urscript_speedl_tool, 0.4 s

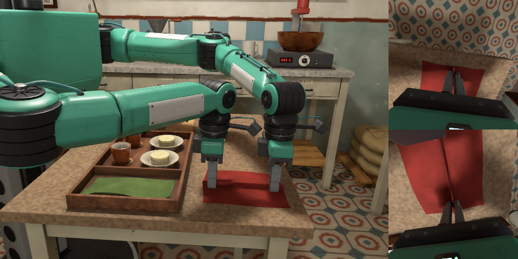R 47 360 641, 0 100 0, -12 0 -99, 8. L 191 360 626, 0 100 0, -12 0 -99, 6. Base. Camera 373, 0 34 94, 100 -1 0

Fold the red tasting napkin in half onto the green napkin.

speedl(in_tool([-0.001, -0.003, -0.010, 0.00, 0.00, 0.00]), a=5) # right
rq_move(243) # right
speedl(in_tool([-0.002, 0.001, -0.010, 0.00, 0.00, 0.00]), a=5) # left
rq_move(248) # left
set_base([0.000, 0.000, 0.000])
